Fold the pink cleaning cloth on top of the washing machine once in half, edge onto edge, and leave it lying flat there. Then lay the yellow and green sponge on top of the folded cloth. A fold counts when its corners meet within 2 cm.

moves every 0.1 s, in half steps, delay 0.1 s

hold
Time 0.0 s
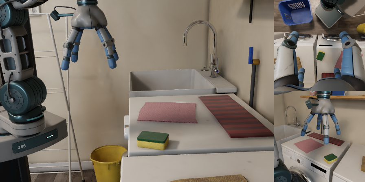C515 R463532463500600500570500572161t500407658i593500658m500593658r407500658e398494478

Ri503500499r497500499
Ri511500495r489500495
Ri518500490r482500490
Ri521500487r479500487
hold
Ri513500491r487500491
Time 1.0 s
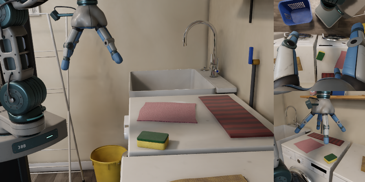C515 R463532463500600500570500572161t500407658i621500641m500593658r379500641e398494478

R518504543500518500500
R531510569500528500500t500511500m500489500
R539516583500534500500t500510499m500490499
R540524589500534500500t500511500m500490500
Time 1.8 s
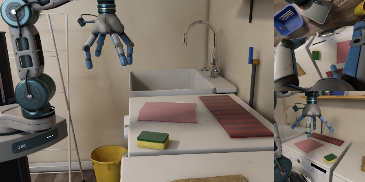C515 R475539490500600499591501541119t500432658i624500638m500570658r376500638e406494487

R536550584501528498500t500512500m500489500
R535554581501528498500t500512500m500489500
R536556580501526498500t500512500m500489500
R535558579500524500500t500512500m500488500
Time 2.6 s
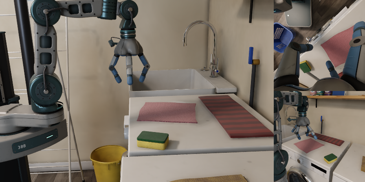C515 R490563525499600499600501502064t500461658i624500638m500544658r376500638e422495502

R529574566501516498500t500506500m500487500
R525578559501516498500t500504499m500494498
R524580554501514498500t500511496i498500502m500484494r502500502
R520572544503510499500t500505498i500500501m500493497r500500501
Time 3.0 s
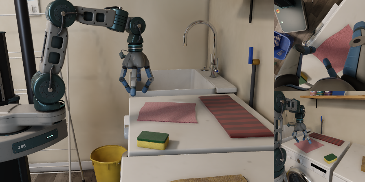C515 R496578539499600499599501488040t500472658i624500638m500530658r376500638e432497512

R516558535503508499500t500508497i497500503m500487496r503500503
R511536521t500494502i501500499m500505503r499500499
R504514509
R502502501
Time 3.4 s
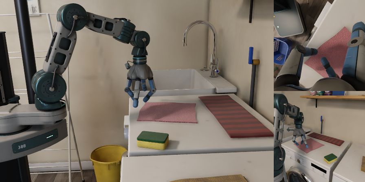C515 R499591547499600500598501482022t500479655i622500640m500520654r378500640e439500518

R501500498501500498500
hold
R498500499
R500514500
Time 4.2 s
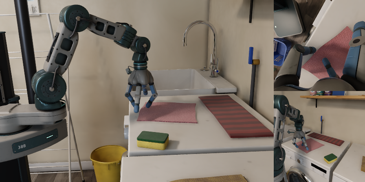C515 R500597547500600500598500482036t500473657i624500638m500527657r376500638e441502519

R500514500
R500508500
hold
hold
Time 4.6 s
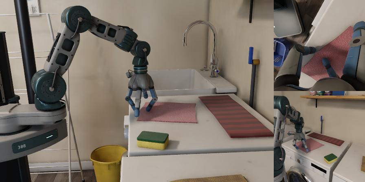C515 R500600547500600500598500482035t500473657i624500638m500527657r376500638e442502519

R480500491499496502500m500501501
R459498483499490502500
R449500477500488500500m500501501
R452502479501490498500
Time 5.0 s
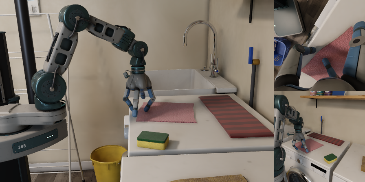C515 R496600546500600500599500485036t500473657i624500638m500528657r376500638e439501517

R462504487498492487500
R470508492496494472500
R475510492495496465500
R477510491496496463500m500499500
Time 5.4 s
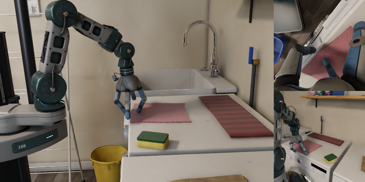C515 R488601543511599499599489491037t500472657i624500638m500529658r376500638e429497513

R477512491496496463500
R479512492498496464500e466496482
R481510493499498467500m500498499e481498482
R485510491499498469500m500497499e498502485
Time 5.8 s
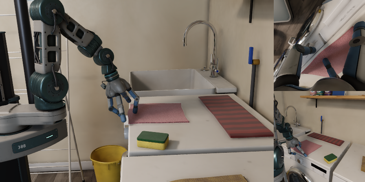C515 R485603541538593498592462495038t500472657i624500638m500529658r376500638e419495509

R485510494497496470500e505506491
R483510493498496468500m500497499e500514504
R484508495498496471500e487516518
R493500500500498484500e490508508
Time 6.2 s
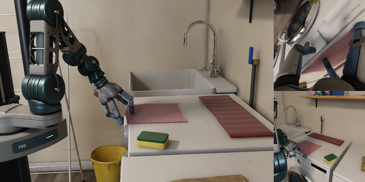C515 R482605539558581497581442497037t500472657i624500638m500528658r376500638e418496507

R503494502
R513496501
R517498499t500504500m500495500
R512494500m500496500e499504490
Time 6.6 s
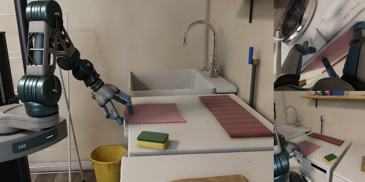C515 R482604539564577498577436498035t500472657i624500638m500526657r376500638e417497508

R503490499t500504500m500496500e495502485
R498488499t500504500m500496500e491502483
R496490502t500504500m500496500
R496492500501500498500t500504500m500496500
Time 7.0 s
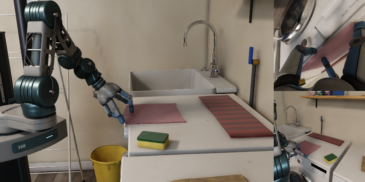C515 R484602539564577498577436498026t500477657i624500638m500522657r376500638e417498506

R496494500t500504500m500496500
Rt500504500m500496500
Rt500504500m500496500
Rt500505500m500496500
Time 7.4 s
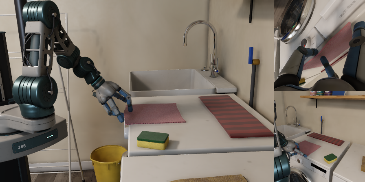C515 R483601539564576498576435498016t500482657i624500638m500517657r376500638e416497505

Rt500505500m500496500
Rt500505500m500496500
Rt500505500m500496500
Rt500505500m500495500
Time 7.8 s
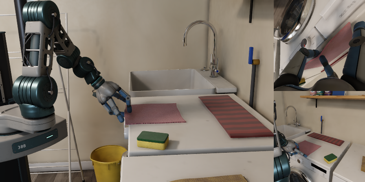C515 R483601539564576498576436498006t500488657i624500638m500513657r376500638e416497505

Rt500505500m500495500
Rt500506499m500494499
R500500500499500502500t500507499m500498499
R503496499499500513500t500505497m500494497
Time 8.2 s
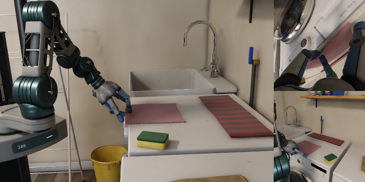C515 R483601539565576498576435498003t500490659i624500638m500512659r376500638e416497505

R507492500500500528500t500506497i497500503m500491496r503500503
R513490498502500536500i496500504r504500504
R516488500503500539500t500506497i495500505r505500505
R516488500501498538500i494500505r506500505
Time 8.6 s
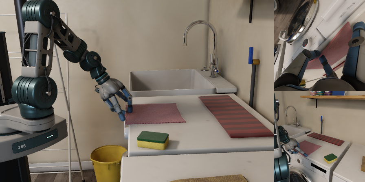C515 R484600539551586498586449498002t500491659i622500640m500512659r378500640e417497500

R519488500501498538500i497500502r503500502
R519488500501500538500
R521488501503500539500i498500502r502500502
R522486502503500539500i497500503r503500503
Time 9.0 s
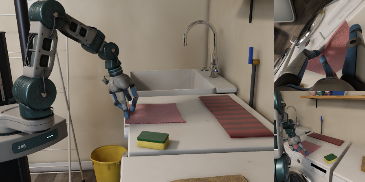C515 R487598539525597499597475498002t500490659i617500644m500511659r383500644e423498500

R525484501501500538500
R528482500501500538500i499500500r501500500
R532482500501500538500i503500497r497500497
R537482501500500532500
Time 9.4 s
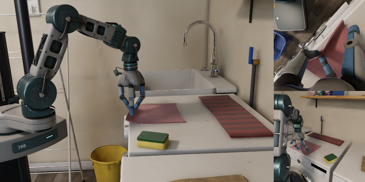C515 R491594539498600500600502498002t500490659i615500646m500511659r385500646e436502503

R541484501501500526500
R542486499500498516500i501500499
R543488498500500504500
R545488503501500491500i499500501r501500500
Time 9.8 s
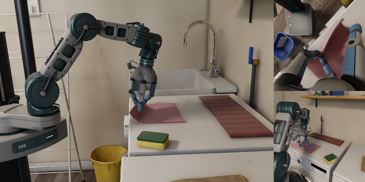C515 R499590539479598500598521499002t500490660i618500643m500510659r382500643e451509508

R551488505501500479500i497500502
R555490502500498472500r502500501
R558492504500498468500i499500501r504500503
R559496502499498467500i498500501
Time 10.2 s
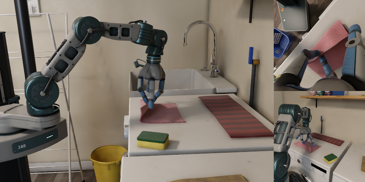C515 R510588539490600500600510500002t500490659i616500645m500510659r383500644e453512508

R562502502498498468500
R559506502499498469500i499500500
R558510504500498472500i499500501
R553512501501500475500
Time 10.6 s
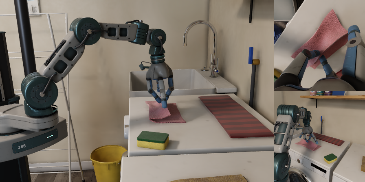C515 R524588540511599500599489501002t500490659i614500646m500511659r386500646e451513510

R548514501499500478500e503516502
R539514500500500481500
R530514501501500487500
R522516502501498491500
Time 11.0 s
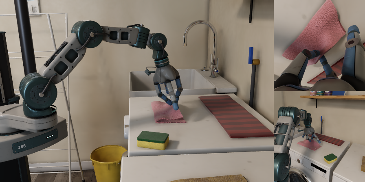C515 R534591540526597500597474502002t500490659i614500647m500511659r387500647e453515511

R515518502i500500499
R509518501
R504518500
R502512501
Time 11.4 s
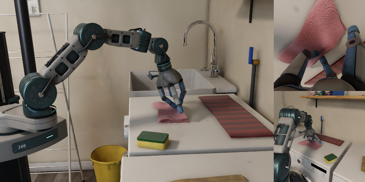C515 R538595540529596501596471503002t500490659i613500647m500511659r387500647e454517511

hold
hold
R503500499
R507502500499500497500t500505497i502500499m500494497r498500499
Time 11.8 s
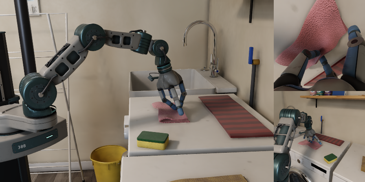C515 R538596540530596501595470503002t500490659i613500646m500511659r387500647e455518511

R512500500500500496500t500494498i506500496m500505498r493500495
R513498501501500494500t500485500i509500493m500512499r490500492
R519492500500500493500t500485499i509500493m500514499
R522484499t500496500i506500495m500504500
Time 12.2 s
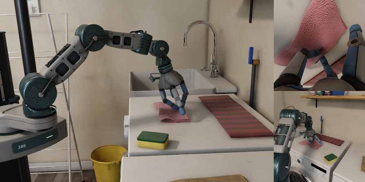C515 R540596540532595501595468502010t500485658i618500643m500514658r381500643e455518511

R516464500499500506500t500492499m500510500
R508446495499500518500t500482500m500519500
R493452480496492523500t500469500m500531500r499500499
R484468460495482525500t500474500m500528500
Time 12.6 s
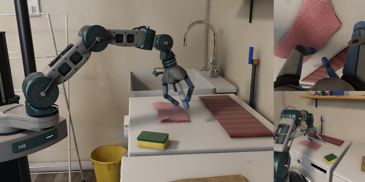C515 R543589540528596500596472503037t500471658i624500638m500527658r377500639e458519514

R475482441494474522500t500484499
R469488431493470519500
R466492429495466516500
R465494426498466515500
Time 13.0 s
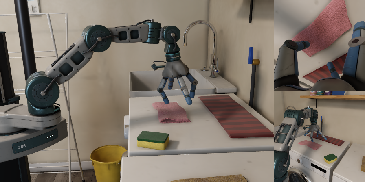C515 R538584529513599500597487521089t500446657i624500638m500554658r376500638e461519509

R464494423497466512500
R463494425497466512500
R462496426498466511500
R464500423499466509500
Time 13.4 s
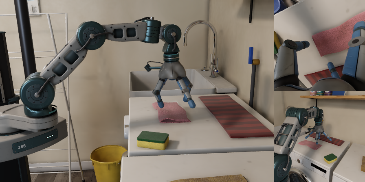C515 R530583513504600500589497545091t500445657i624500638m500555658r376500638e457515499

R464500420500464507500
R463500422501464505500
R463504422500464504500
R463506422500464504500
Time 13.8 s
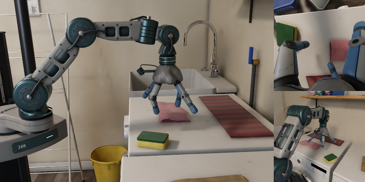C515 R523583497499600500574500567091t500445657i624500638m500555658r376500638e452512488

R463506422499464502500
R463508422500466500500
R463510425501466498500
R465512430501468498500
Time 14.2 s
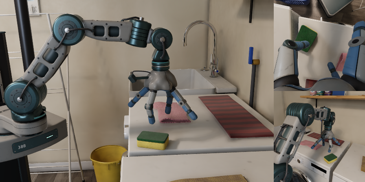C515 R515585480498600500554501584091t500445657i624500638m500555658r376500638e444509479

R471510443499474497500
R477508456499480497500
R488504474500488500500
hold
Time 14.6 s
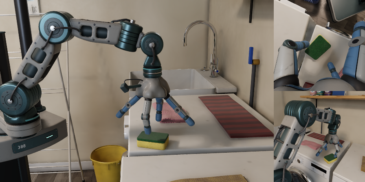C515 R508587468500600500535500594091t500445657i624500638m500555658r376500638e438507472

hold
hold
R502526501
R503552502
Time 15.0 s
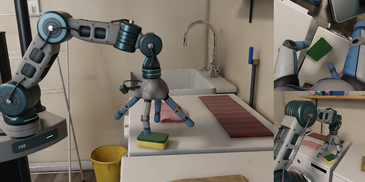C515 R508587467500600500533500594091t500445657i624500638m500555658r376500638e437507471

R502558501500502500500e510518494
R502544501
R500524500
hold
